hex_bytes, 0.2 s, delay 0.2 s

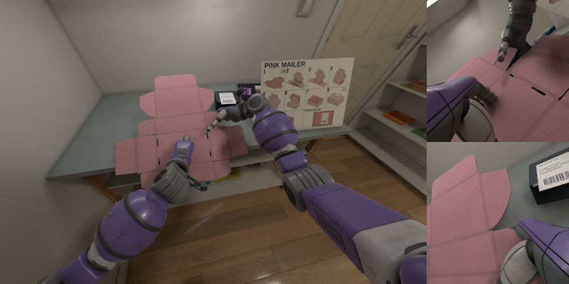R -25 381 476, -83 47 -31, -16 34 93, 96, tips 15 -12 123, 21 104 125, 4 107 125, -13 107 122. L -97 437 355, -9 86 51, -9 50 -86, 96, tips 16 12 123, 21 -106 124, 4 -106 125, -13 -107 122. Base. Head -11 46. Camera 1230, 0 72 70, 100 0 0

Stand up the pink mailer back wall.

7EA80585A7C87EC77F0008008008008008008008008008008008008007FD7F2818652850814000800800800800800800800800800800800800800800800800800
